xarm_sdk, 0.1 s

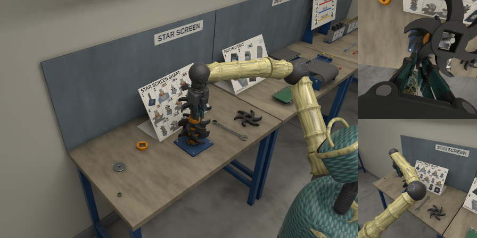R 685 -216 253, 7 -14 -99, -41 -90 10, 14. Base. Camera 212 806 1062, 39 -70 -60, -87 -49 0
arm.set_servo_cartesian([684.9, -216.4, 253.0, 174.0, -6.8, -23.9])
arm.set_gripper_position(109)
base.move(0.0, 0.0, 0.0)

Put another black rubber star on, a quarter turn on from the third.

arm.set_servo_cartesian([683.7, -216.4, 249.7, 174.4, -7.1, -23.4])
arm.set_gripper_position(0)
base.move(0.1, 0.1, 0.0)
